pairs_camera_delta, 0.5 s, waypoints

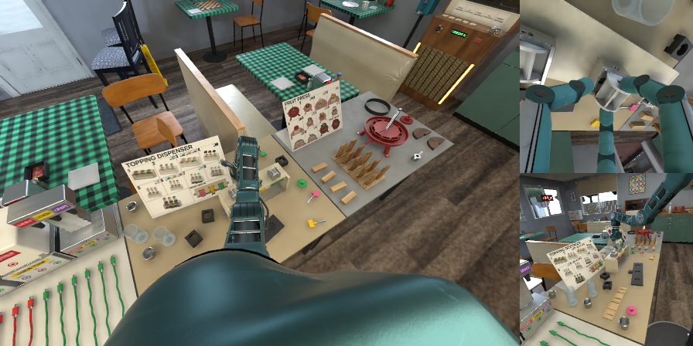R -35 34 887, 29 37 89, 81 -59 -2, 36, tips 0 -26 152, 24 14 153, -23 13 153. Base. Head -25 55. Camera 923, 0 -57 -82

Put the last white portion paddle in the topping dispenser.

position x=+0 y=+4 z=+6 rotation rx=-1.7 ry=+0.8 rz=-0.5 grip=-14 thumb thumb_x=+0 thumb_y=+0 thumb_z=+0 index index_x=-19 index_y=-11 index_z=-9 middle middle_x=+16 middle_y=-10 middle_z=-8 | base forward=+0 left=+0 turn_left=+0.0 | head pan=-0.2 tilt=+0.1
